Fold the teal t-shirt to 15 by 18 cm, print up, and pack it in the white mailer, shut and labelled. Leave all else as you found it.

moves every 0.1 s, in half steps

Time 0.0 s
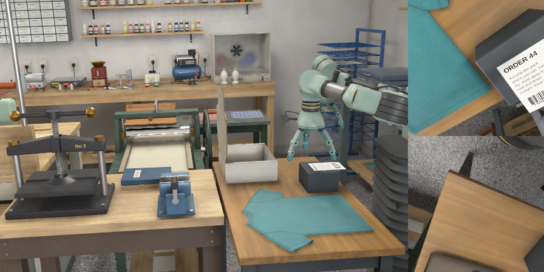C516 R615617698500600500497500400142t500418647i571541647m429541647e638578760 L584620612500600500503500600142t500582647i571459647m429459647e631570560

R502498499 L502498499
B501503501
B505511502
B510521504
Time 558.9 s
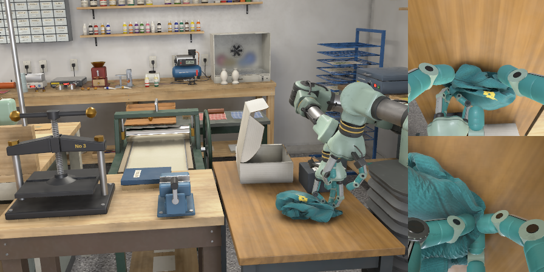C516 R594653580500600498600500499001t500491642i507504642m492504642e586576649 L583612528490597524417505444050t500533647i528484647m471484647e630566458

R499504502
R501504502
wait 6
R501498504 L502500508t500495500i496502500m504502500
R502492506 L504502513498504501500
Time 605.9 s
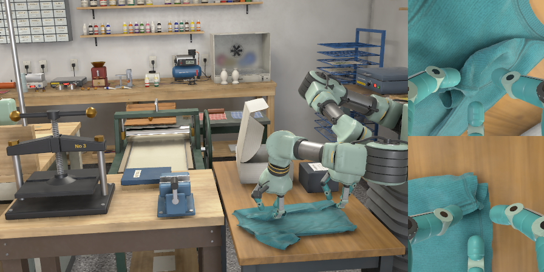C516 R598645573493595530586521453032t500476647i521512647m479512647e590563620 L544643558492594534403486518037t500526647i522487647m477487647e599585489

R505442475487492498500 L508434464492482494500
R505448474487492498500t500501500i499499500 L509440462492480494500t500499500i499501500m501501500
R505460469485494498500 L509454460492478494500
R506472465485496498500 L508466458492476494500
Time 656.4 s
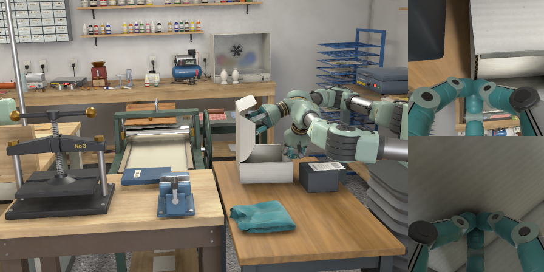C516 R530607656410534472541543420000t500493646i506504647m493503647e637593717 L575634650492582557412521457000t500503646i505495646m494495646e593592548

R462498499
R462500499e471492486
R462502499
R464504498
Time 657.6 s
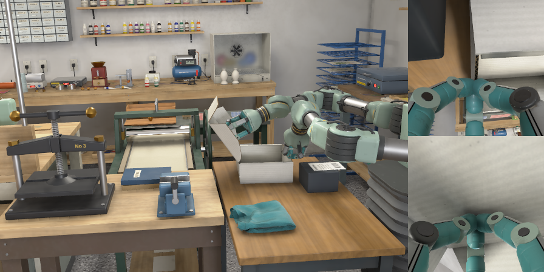C516 R512612656410533472541543420000t500494645i505503646m494503646e625593711 L575634650492582557412521457000t500503646i505495646m494495646e593592548

R487508498
R493504498
Rt500524485i470482474m531483474
R506494498t500524485
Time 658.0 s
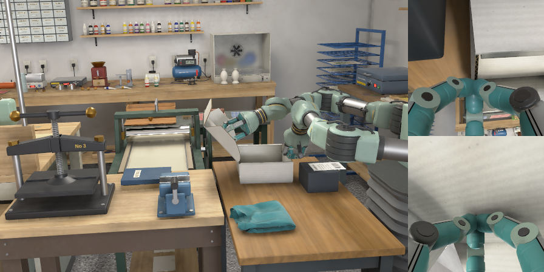C516 R510614656410533472541543420000t500494646i505503646m494503646e623594710 L575634650492582557412521457000t500503646i505495646m494495646e593592548

R512488498t500524484
R524482497i470482473m531482473
R532478496e515488508
R539476497t500521485i473484476m528484476
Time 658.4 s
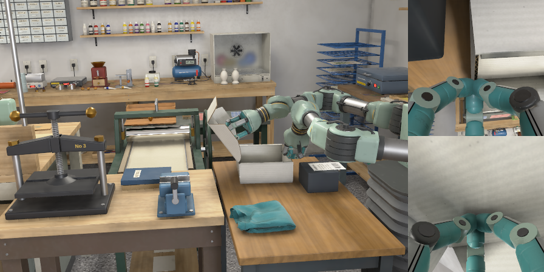C516 R513612656410533472541543420000t500494646i505503646m495503647e625593711 L575634650492582557412521457000t500503646i505495646m494495646e593592548

R543478496t500520486i474485478m527485477
R547480496t500516491i479488485m521488485
R551484497t500514493i481489487m519489487
R556486498t500517490i478487483m522487483
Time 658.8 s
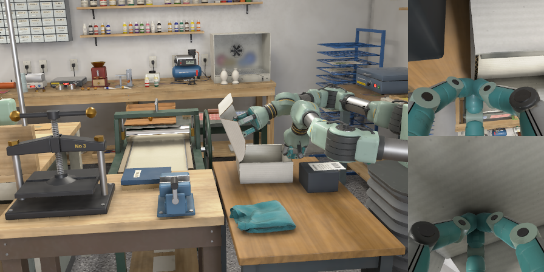C516 R521609656410533472541543420000t500494646i505503647m494503647e631592714 L575634650492582557412521457000t500503646i505495646m494495646e593592548

R558488497t500519488i475485480m525486480
R551490497t500522486i473484477m528484477
R541492496t500524484i470482474m530483474
R524494497t500524483i470482472m531482472
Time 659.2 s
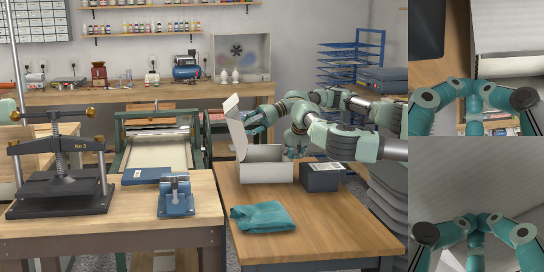C516 R529607656410533472541543420000t500494646i505503647m495503647e637593717 L575634650492582557412521457000t500503646i505495646m494495646e593592548

R511496497t500521485i472484476m528484476
Rt500515490i479488484m521488484
Rt500508494i487493491m514493491
Rt500502498i496497497m505498497
Rt500502499i497498498m504499498 L504498499t500476484
R504496499m504498497 L504490499t500484489i478515482m522515482
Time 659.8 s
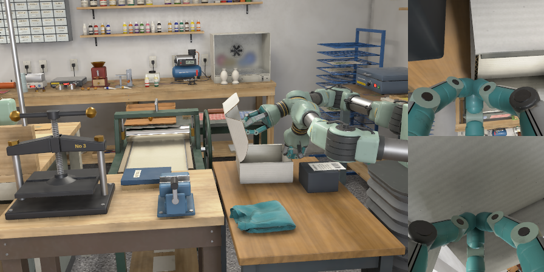C516 R531607656410533472541543420000t500492646i506504647m493503647e637593717 L575634650492582557412521457000t500503646i505495646m494495646e593592548

R508496498502498501500 L503478497t500499497i494506494m507506494
R510498497t500503498i496498497 L503466497t500509501i506499500m495499500
R515498495 L502458493t500506501i504499501m497499501
R521498494501498498500t500500498i499499498m502500498 L502458485500500500500t500512501i510495501m491495501
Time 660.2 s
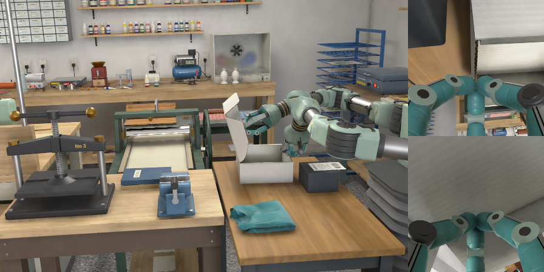C516 R532607656410533472541544420000t500492646i506504646m493503647e638593718 L575630650492582557412521457004t500510646i508495646m491495646e594589548

R531498491505496494500t500495500i504502500m496503500 L500464471498500501500t500513500i512494500m489493500
R541498490507492489500t500493500i507504500m493505500 L498468451494498502500t500510500
R553498488511490486500t500494501i507504501 L494470433492496502500m494497500
R562498485511486482500i504503501 L492472417490496503500
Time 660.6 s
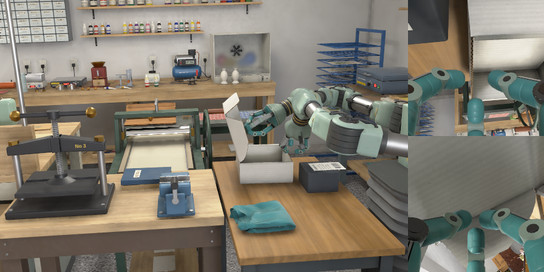C516 R538608655413539470546545423012t500486646i512507646m488507646e641593719 L574624643491583555413520455028t500523647i519489646m481489646e593584542

R568498482515484479500e520484504 L491472407489496503500
R567498480516482476500t500501500m500500501 L489476401489496503500
R564496476516482476500t500501500i500499500m501499500 L487478402489496503500t500505500i504497500m496497500
R558498476515482474500 L485482402489500503500t500507500i505496500m494496500
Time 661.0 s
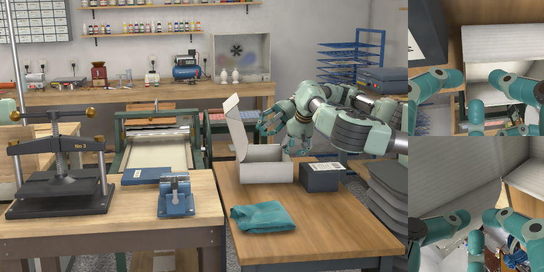C516 R549608652422552466559545433014t500485646i513508647m487508647e645590720 L572620627488586549414515452032t500524647i521488646m479488646e593579529

R549496475516482476500t500495501i504502500m496502500 L481482403488504502500
R538496468516484476500t500487501i511506500m489506500 L477482403485506500500
R528494460516484478500t500486500i512507500m488507500 L469482399485508500500
R522494447515486479500 L466482395485510500500
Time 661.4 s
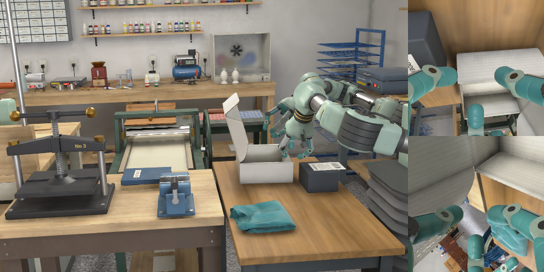C516 R557609647433565464571541443034t500474647i522512647m479512647e642586719 L569618610488590543412511453043t500530647i525485646m474485646e594575518

R518494436515486481500 L461484393485510500500
R517494424515486481500e433446458 L459486393485510498500
R516494416516486478500 L458486396485510498500
R513494411516486478500 L457488400485510500500
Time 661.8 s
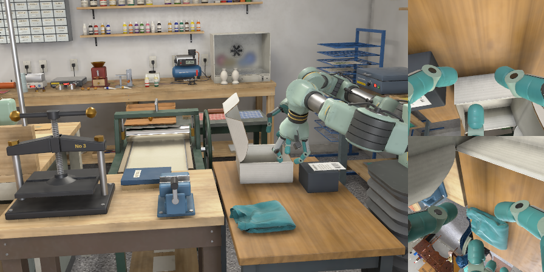C516 R560608636445576466580537453043t500471647i526515647m475515647e632578712 L562616592491593535410507458043t500530647i525485646m474485646e597571508

R510494409516486478500 L459488406485510500500
R506494410515486481500 L461492413485508500500
R503494413515486481500 L464494421487508500500
R495496416513486481500 L466496429489508499500
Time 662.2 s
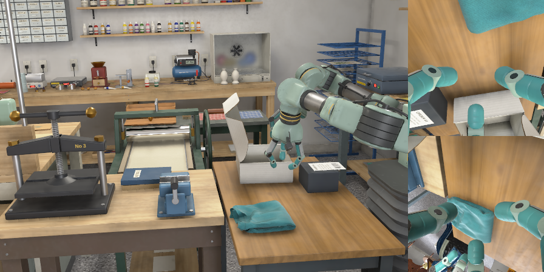C516 R561608620457585470588531464043t500470647i526515647m474515647e619568700 L555615576493596528407505463043t500530647i525485646m474485646e599568502

R487500416513486481500 L467498433492508500500
R475504416513484481500 L468500436491508498500
R466508414513484481500 L467502439491510498500
R457512415513484481500 L466504443491510498500
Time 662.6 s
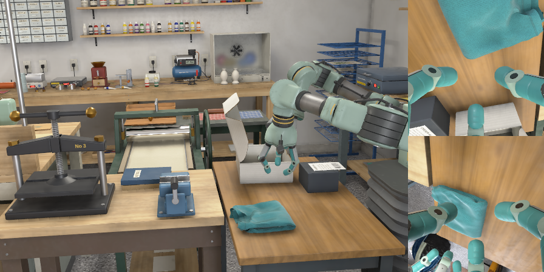C516 R558609606470592474594523474043t500470647i526515647m474515647e607563684 L549615565496597524406504467043t500530647i525485646m474485646e600567500

R452516416511486482500 L467506445492510500500
R447518420511486482500 L468506449492508500500
R446520426510488484500 L470508450492508500500
R451520435510488484500 L472508454492508500500
